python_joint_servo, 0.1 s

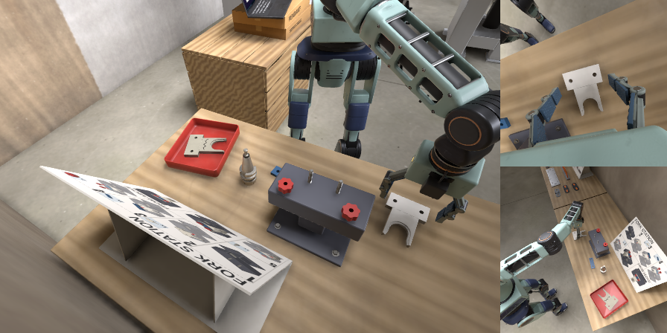R joints 15 85 65 54 118 -78 60, 642 122 47, -15 8 -99, 47 88 0, 108. Torso joints 437. Camera 1001 -170 579, -63 -13 -76, -13 99 -7
arm.servo_j([0.270, 1.479, 1.141, 0.941, 2.064, -1.363, 1.048])
arm.gripper.move(0.108)
torso.move(0.437)

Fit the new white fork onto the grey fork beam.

arm.servo_j([0.270, 1.499, 1.129, 0.954, 2.055, -1.336, 1.057])
